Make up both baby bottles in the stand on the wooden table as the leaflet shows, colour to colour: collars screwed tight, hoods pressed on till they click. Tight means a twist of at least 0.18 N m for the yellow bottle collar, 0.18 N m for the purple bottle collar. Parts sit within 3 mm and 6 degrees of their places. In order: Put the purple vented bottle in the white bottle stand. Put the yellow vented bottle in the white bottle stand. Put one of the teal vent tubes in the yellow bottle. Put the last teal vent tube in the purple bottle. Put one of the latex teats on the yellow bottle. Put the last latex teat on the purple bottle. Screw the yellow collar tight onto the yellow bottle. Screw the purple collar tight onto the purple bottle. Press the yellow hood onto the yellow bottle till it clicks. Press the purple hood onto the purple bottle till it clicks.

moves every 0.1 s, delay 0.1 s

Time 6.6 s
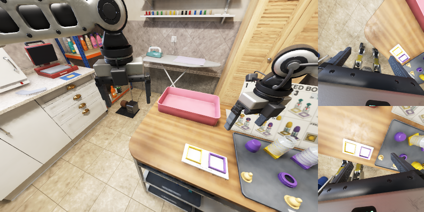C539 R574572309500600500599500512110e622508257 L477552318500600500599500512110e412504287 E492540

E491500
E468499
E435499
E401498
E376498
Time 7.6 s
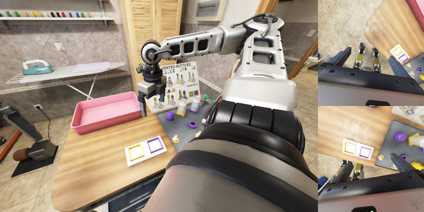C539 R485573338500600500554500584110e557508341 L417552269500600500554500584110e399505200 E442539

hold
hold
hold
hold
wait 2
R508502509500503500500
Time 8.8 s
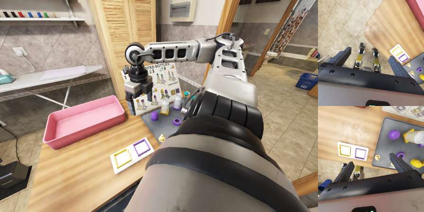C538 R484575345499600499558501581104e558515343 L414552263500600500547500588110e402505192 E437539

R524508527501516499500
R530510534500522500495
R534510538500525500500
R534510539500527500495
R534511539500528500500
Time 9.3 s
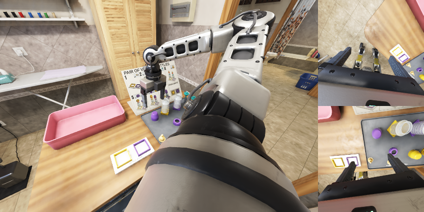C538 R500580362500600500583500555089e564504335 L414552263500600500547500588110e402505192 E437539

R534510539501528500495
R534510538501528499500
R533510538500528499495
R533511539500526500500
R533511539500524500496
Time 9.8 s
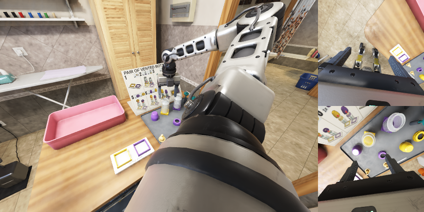C538 R518585382500600499600500506079e565504335 L414552263500600500547500588110e402505192 E437539

R533511538501521500500
R532512536501518499500
R525512528500513499500
R516511518500507500500
R507507509501503500500
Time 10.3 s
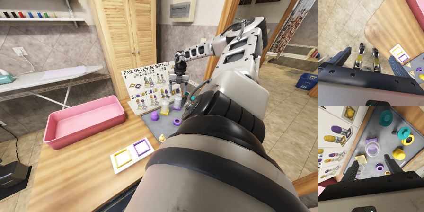C538 R534592399500600499596500473075e563511339 L414552263500600500547500588110e402505192 E437539

R502503504
hold
hold
hold
R500500500
R500502500
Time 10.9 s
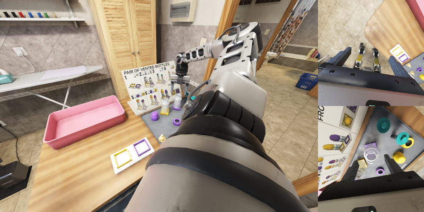C538 R535593401500600500596500472075e563512339 L414552263500600500547500588110e402505192 E437539

R501509500
R501517499
R501525499
R500530499
R500528499
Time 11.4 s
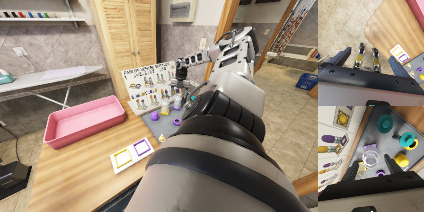C538 R536603401500600500596500472075e561516341 L414552263500600500547500588110e402505192 E437539

R500522499
R500511500
R500504500
hold
hold
R500499500499500500464
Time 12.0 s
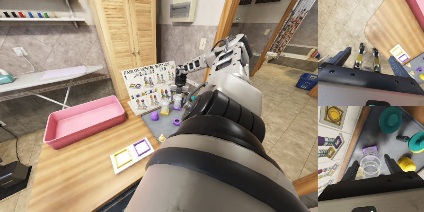C538 R535609401500600500596500472075e561519343 L414552263500600500547500588110e402505192 E437539

hold
R499500500500500500500
hold
hold
hold
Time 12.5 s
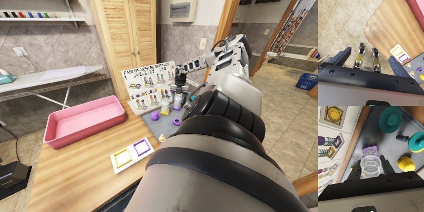C538 R535609401500600500596500472051e560519343 L414552263500600500547500588110e402505192 E437539

R500488500
R500474500500499500500
R499459499500497500500
R497450496500494500500
R494446493500493500500
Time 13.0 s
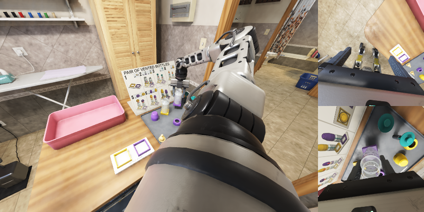C538 R535593400500600500597500476051e563511339 L414552263500600500547500588110e402505192 E437539

R490447489500492500500
R486451482500491500500
R482457474499490500500
R478467466499490500500
R474478461499489500500
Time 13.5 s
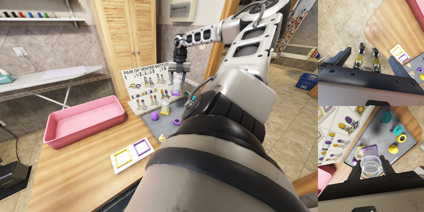C538 R526569389501600500600499493051e566499331 L414552263500600500547500588110e402505192 E437539

R471489458500489501500
R470497456500489501500
R470504455499488500500
R471508456499488500500
R472513457499488501500
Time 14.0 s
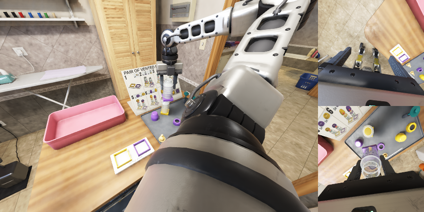C538 R510568366501600500599499515051e568495326 L414552263500600500547500588110e402505192 E437539

R472516458499488501500
R471516458499488500500e490503511
R471516458500489500500
R471517457500490501500
R472519458499490501500
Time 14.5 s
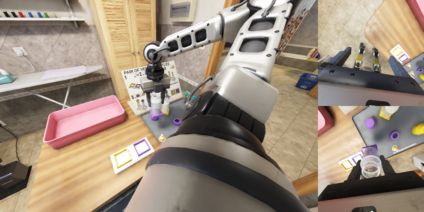C538 R495576344501600500594499535051e562497333 L414552263500600500547500588110e402505192 E437539

R475520462499491500500
R478520466499492500500
R481521470500493501500e477533524
R485522477500495501500e475517517
R487523482500496501500e468491508
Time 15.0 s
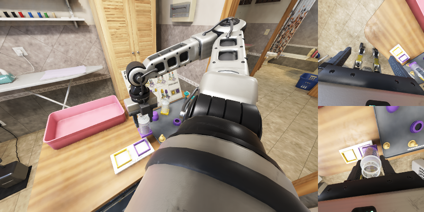C538 R484588327500600500588500548051e549511346 L414552263500600500547500588110e402505192 E437539

R488523484500496500500e462480504
R492523487499497500500e471493505
R495521493499498500500
R498514499
R499506500
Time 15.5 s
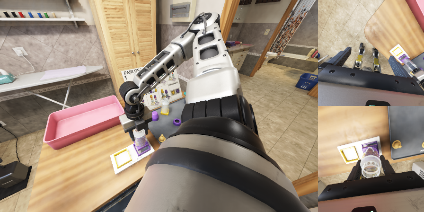C538 R480599321501600499586500552051e535506348 L414552263500600500547500588110e402505192 E437539

hold
hold
R500501501
R501507500
R501514499
R501516499
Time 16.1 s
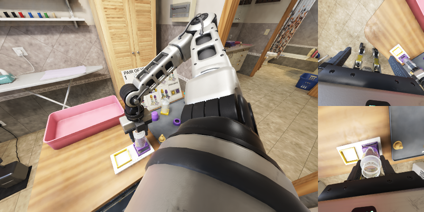C538 R480601321501600500586500552051e533507349 L414552263500600500547500588110e402505192 E437539

R500514500500499501500
R500508500
R500503500500500500500
R500500500
hold
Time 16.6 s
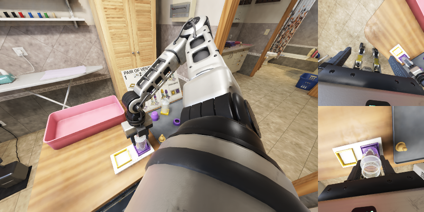C538 R480606321500600500585500552051e530508350 L414552263500600500547500588110e402505192 E437539

R500500500500500500522
hold
hold
hold
hold
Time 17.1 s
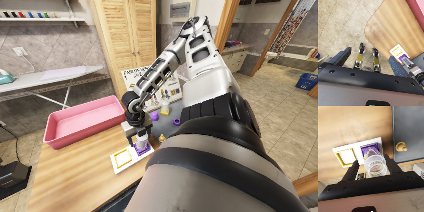C538 R480606321500600500585500552073e530508350 L414552263500600500547500588110e402505192 E437539

hold
R500500500500500500514
hold
hold
hold
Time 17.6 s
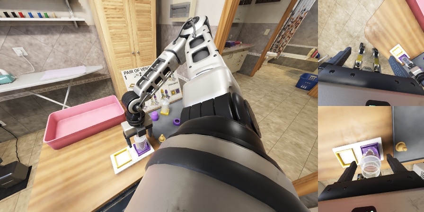C538 R480606321500600500585500552087e530508350 L414552263500600500547500588110e402505192 E437539

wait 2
R500488500
R500475500
R500465500
R501463502500501500503
R503466508500502500500
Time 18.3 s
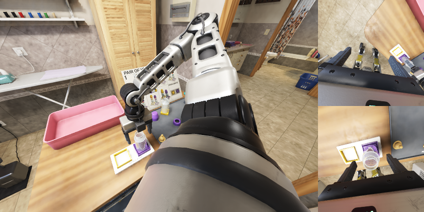C538 R480595322500600500585500552087e539505347 L414552263500600500547500588110e402505192 E437539

R507472516500503500497
R511484524500504500500e534524497
R514495528500505499500e527513494
R516501533500505499500e521492488
R519502540501507499500e518480484
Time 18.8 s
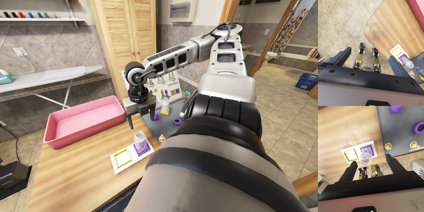C538 R485585332500600499589501546084e554509343 L414552263500600500547500588110e401505192 E437539

R522504544501509500496e515480484
R523504547500509500500e512484487
R523503547500509500500
R522504547501510499500
R521505547501510499496
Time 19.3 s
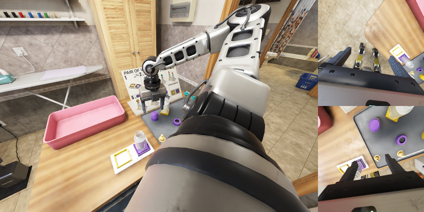C538 R497587356500600499595501532080e560503337 L414552263500600500547500588110e402505192 E437539

R521505547500509500500
R521505547500508500500
R521505547501507500500
R520506543501506499500
R516507533501505499500
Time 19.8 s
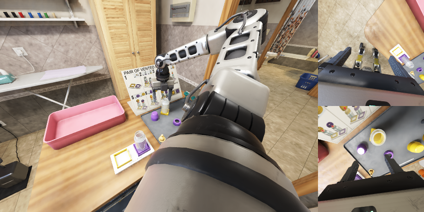C538 R509590381500600499599500517076e560508339 L414552263500600500547500588110e402505192 E437539

R510507522500503500503
R505506512
R501504504501500500496
R500502501
hold
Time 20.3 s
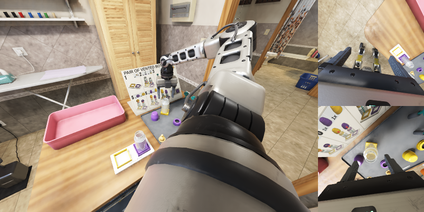C538 R513593389500600500599500513075e560511341 L414552263500600500547500588110e402505192 E437539

hold
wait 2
R500509499
R500518499
R500527500
R499530501
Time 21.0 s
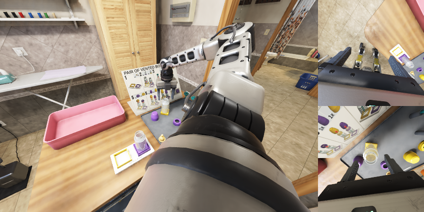C538 R513598389500600500599500513075e559514342 L414552263500600500547500588110e402505192 E437539

R499528501
R500521501
R500512501500500500500
hold
hold
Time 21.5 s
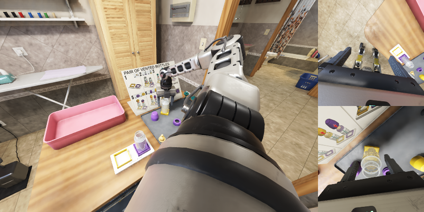C538 R513609389500600500599500513075e558520344 L414552263500600500547500588110e402505192 E437539

hold
hold
R499500500500500500464
hold
R500500500
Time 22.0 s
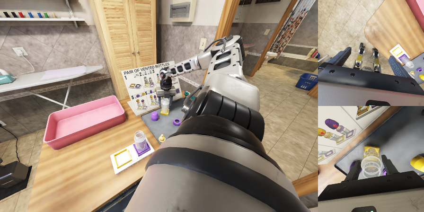C538 R513609389500600500599500513050e558520344 L414552263500600500547500588110e402505192 E437539

hold
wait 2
R500488499
R500474497500499500500
R495461492500497500500
R490455484500495500500
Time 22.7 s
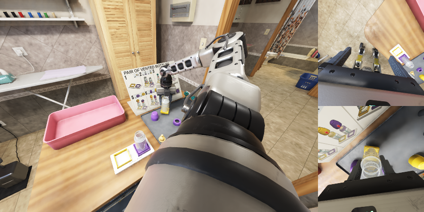C538 R512602388500600500599500514050e559514342 L414552263500600500547500588110e402505192 E437539

R484456476500493500500
R480461469500492500500
R477467464499492500500
R475471461499491500500
R474476458499490500500
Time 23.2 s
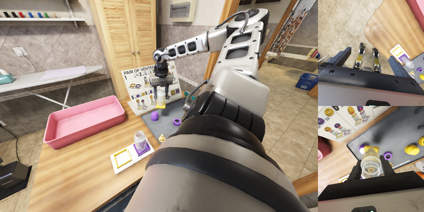C538 R502581373500600500596500527050e561504337 L414552263500600500547500588110e402505192 E437539

R473479457500490500500e496494499
R472480456500490500500e492497503
R470480456499489500500e488500507
R471482456499489501500e484499508
R472484457499489501500e479492506
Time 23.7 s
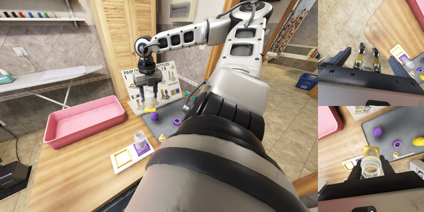C538 R487569351501600500589499546050e556501339 L414552263500600500547500588110e402505192 E437539

R472485457499489500500e473482503
R471489457499489500500e467475499
R470496456499489501500
R470504455499490501500
R472516457499490501500
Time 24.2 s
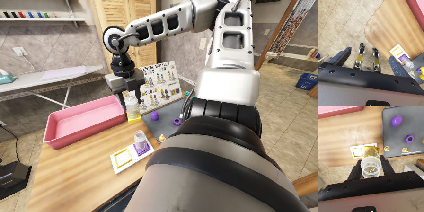C538 R471564328501600500578499563050e537489338 L414552263500600500547500588110e402505192 E437539

R475527462499490501500
R480538470499491501500e453505505
R485545478499492501500e457521513
R490551485499493501500e462530516
R494552490499494501500e466530512
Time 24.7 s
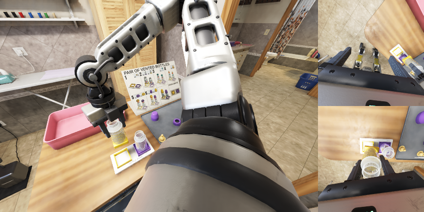C538 R461582311501600500566499575050e513492342 L414552263500600500547500588110e402505192 E437539

R497542494499495501500e475523507
R499529498e483515503
R500516500
R500508500
hold
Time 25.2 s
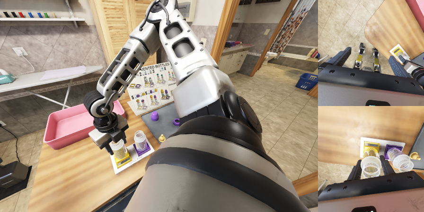C538 R460599309500600499562500578050e505500344 L414552263500600500547500588110e402505192 E437539

hold
hold
R498507502
R496514503
R497517502
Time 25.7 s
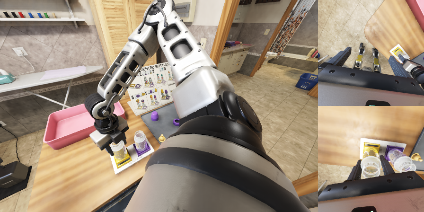C538 R459601309500600499562500578050e504500344 L414552263500600500547500588110e401505192 E437539

R499514501
R500509501
hold
R499501501
hold
R499501501501499500523
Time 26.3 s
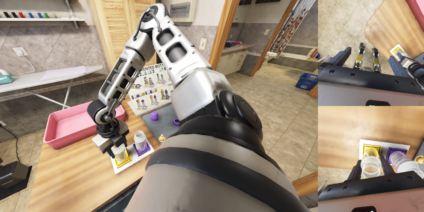C538 R459606310500600499562500578050e500503344 L414552263500600500547500588110e401505192 E437539

hold
R500501501500500500500
hold
hold
hold
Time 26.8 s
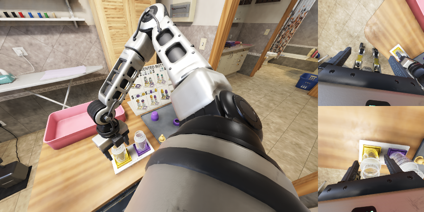C538 R459606310500600500562500578073e500503344 L414552263500600500547500588110e402505192 E437539

R499487500
R499473501
R500463500
R502460501500502500497
R507460509500505500507
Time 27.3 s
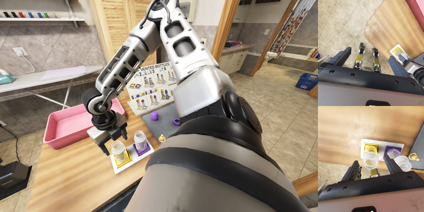C538 R459592310500600500563500578070e508497343 L414552263500600500547500588110e402505192 E437539

R516464519500508500497
R527477530500511499500e556511510
R534491538500513499497
R537501542500515499500
R535506541501515500497
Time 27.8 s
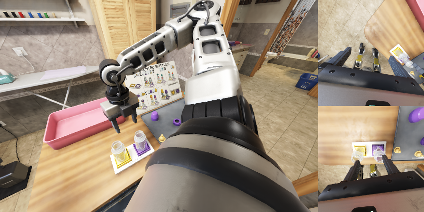C538 R473581326500600499578501563064e539505347 L414552263500600500547500588110e402505192 E437539

R527506531501512499500
R518504520501509499500
R513503516501507499500
R512503515501506499500e511576497
R513504515500506499500e505572492
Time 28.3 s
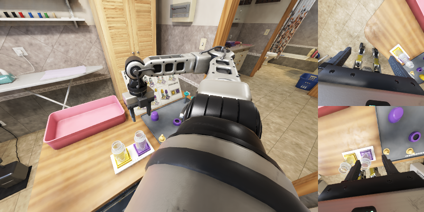C538 R483583337499600500587501550061e554537347 L414552263500600500547500588110e402505192 E437539

R516504518500508499497
R524505528501513499507e515538483
R534506539501518499497e523526479
R538507544501520499500e526512480
R538506545501521499496e524500484
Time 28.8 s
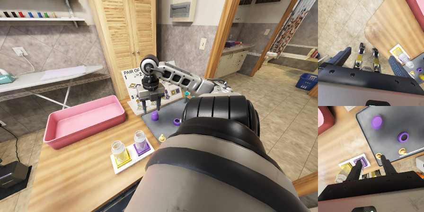C538 R497586353499600499596501527055e563557337 L414552263500600500547500588110e401505192 E437539

R538506544501521498500e522494487
R538507543501521498497e519492489
R539507543501520499500e513496491
R539506543501520499497e508500493
R538505544501520499500
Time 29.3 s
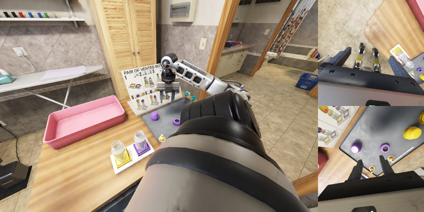C538 R517589375499600499600500490046e571555332 L414552263500600500547500588110e402505192 E437539

R537505544501520499497
R537505545501519499500
R537505546501517499497
R536505546501516499500
R537505546501515499497
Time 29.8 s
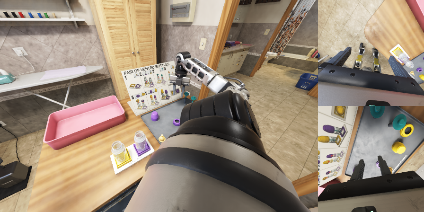C538 R537592397499600498591500459040e568552335 L414553263500600500547500588110e401505192 E437539

R537506545501514499500
R535506542501512499500
R528508532502508498500
R521507522502505498500
R512505513
